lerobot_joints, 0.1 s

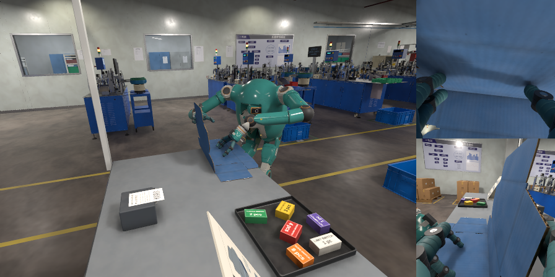R joints 55 55 -25 113 61 -17 85, 612 -77 977, 65 76 0, 75 -65 12, 96, tips 0 -55 149, 12 58 149, -12 57 149. L joints 89 60 -67 103 60 -42 -57, 626 59 822, 51 -50 -70, 65 76 -6, 100, tips 0 59 146, 12 -58 147, -12 -57 147. Torso joints 381. Base. Camera 1604 712 1304, -75 -58 -33, -60 80 -3
{"right_j1.pos": 55.3, "right_j2.pos": 55.2, "right_j3.pos": -24.7, "right_j4.pos": 112.7, "right_j5.pos": 61.0, "right_j6.pos": -16.9, "right_j7.pos": 85.2, "right_grip.pos": 76, "right_thumb_x.pos": 0.0, "right_thumb_y.pos": -55.5, "right_thumb_z.pos": 149.2, "right_index_x.pos": 11.5, "right_index_y.pos": 58.4, "right_index_z.pos": 149.4, "right_middle_x.pos": -11.5, "right_middle_y.pos": 57.0, "right_middle_z.pos": 149.5, "left_j1.pos": 89.3, "left_j2.pos": 60.0, "left_j3.pos": -67.1, "left_j4.pos": 102.5, "left_j5.pos": 59.8, "left_j6.pos": -41.7, "left_j7.pos": -57.0, "left_grip.pos": 79, "left_thumb_x.pos": 0.0, "left_thumb_y.pos": 59.0, "left_thumb_z.pos": 145.8, "left_index_x.pos": 11.5, "left_index_y.pos": -58.2, "left_index_z.pos": 146.8, "left_middle_x.pos": -11.5, "left_middle_y.pos": -57.4, "left_middle_z.pos": 146.6, "t1.pos": 380.8, "forward.pos": 0.0, "left.pos": 0.0, "turn_left.pos": 0.0}

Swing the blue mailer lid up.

{"right_j1.pos": 53.3, "right_j2.pos": 52.0, "right_j3.pos": -23.5, "right_j4.pos": 116.1, "right_j5.pos": 52.1, "right_j6.pos": -19.8, "right_j7.pos": 84.1, "right_grip.pos": 73, "right_thumb_x.pos": 0.0, "right_thumb_y.pos": -52.5, "right_thumb_z.pos": 150.2, "right_index_x.pos": 11.5, "right_index_y.pos": 56.4, "right_index_z.pos": 150.4, "right_middle_x.pos": -11.5, "right_middle_y.pos": 55.0, "right_middle_z.pos": 150.5, "left_j1.pos": 88.9, "left_j2.pos": 59.5, "left_j3.pos": -67.6, "left_j4.pos": 101.8, "left_j5.pos": 59.6, "left_j6.pos": -41.6, "left_j7.pos": -57.3, "left_grip.pos": 77, "left_thumb_x.pos": 0.0, "left_thumb_y.pos": 58.2, "left_thumb_z.pos": 146.4, "left_index_x.pos": 11.5, "left_index_y.pos": -55.0, "left_index_z.pos": 146.8, "left_middle_x.pos": -11.5, "left_middle_y.pos": -57.8, "left_middle_z.pos": 146.5, "t1.pos": 380.5, "forward.pos": 0.0, "left.pos": 0.0, "turn_left.pos": 0.0}
